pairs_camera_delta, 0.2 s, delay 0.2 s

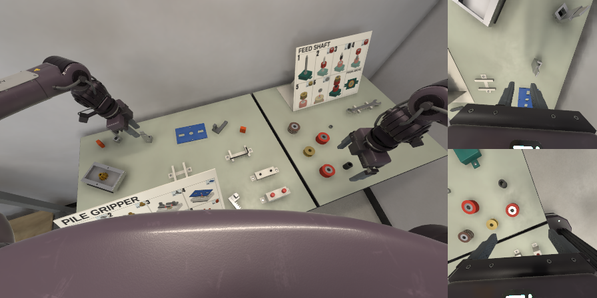R 420 43 585, 0 49 87, 1 87 -49, 110. L -352 -74 691, 20 43 88, -25 -85 47, 33. Base. Camera 724, 0 -48 -88

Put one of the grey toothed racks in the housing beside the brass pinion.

R: position x=+0 y=+2 z=-3 rotation rx=+0.3 ry=-0.1 rz=+0.0 | L: position x=+0 y=+2 z=-4 rotation rx=+0.2 ry=-0.1 rz=+0.0 | base forward=+32 left=-47 turn_left=-8.9
